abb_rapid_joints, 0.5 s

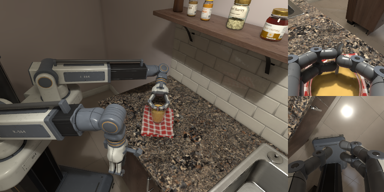R joints -2 102 42 0 -101 96, 510 -153 144, 3 1 -100, -7 -100 -1, 11, tips 0 -15 145, 12 14 147, -12 14 146. L joints 25 85 180 59 -106 -16, 604 208 119, 5 -88 -47, -100 -5 0, 0, tips 0 9 129, 12 -6 130, -12 -6 130. Torso joints 692. Camera 646 -485 744, -14 78 -61, 98 19 2
T_ROB_R: MoveAbsJ [-1.9,102.2,42.5,0.3,-100.5,96.1], vmax, fine, tool0;
T_ROB_R: g_MoveTo 11.5;
T_ROB_R: Set_thumb [0.0,-14.7,145.4];
T_ROB_R: Set_index [11.5,13.6,146.7];
T_ROB_R: Set_middle [-11.5,14.0,146.3];
T_ROB_L: MoveAbsJ [25.0,84.6,180.2,58.7,-106.4,-15.9], vmax, fine, tool0;
T_ROB_L: g_MoveTo 0.0;
T_ROB_L: Set_thumb [0.0,9.4,129.0];
T_ROB_L: Set_index [11.5,-6.4,129.5];
T_ROB_L: Set_middle [-11.5,-5.7,130.0];
Set_torso [691.9];

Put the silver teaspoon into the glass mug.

T_ROB_R: g_MoveTo 12.3;
T_ROB_R: Set_thumb [0.0,-15.2,145.2];
T_ROB_R: Set_index [11.5,14.0,146.8];
T_ROB_R: Set_middle [-11.5,14.1,146.2];
T_ROB_L: g_MoveTo 26.9;
T_ROB_L: Set_thumb [0.0,23.0,129.3];
T_ROB_L: Set_index [11.5,-20.6,130.5];
T_ROB_L: Set_middle [-11.5,-20.7,131.0];
